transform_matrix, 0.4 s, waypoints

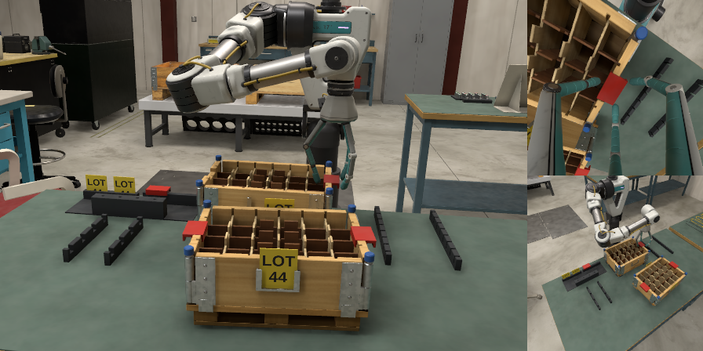R 383 30 134, 0 1 -100, 1 100 1, 64, tips 0 -39 200, 33 20 199, -33 20 199. Base. Camera 1520 -5 507, -94 -11 -31, -13 99 2
matrix: -1.000 0.012 -0.003 0.383 0.012 1.000 0.006 0.030 0.003 0.006 -1.000 0.134; gripper: 0.064; thumb: 0.000 -0.039 0.200; index: 0.033 0.020 0.199; middle: -0.033 0.020 0.199
base: 0.000 0.000 0.000

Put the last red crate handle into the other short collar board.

matrix: -0.995 -0.100 -0.005 0.376 -0.100 0.995 0.007 -0.001 0.004 0.008 -1.000 0.164
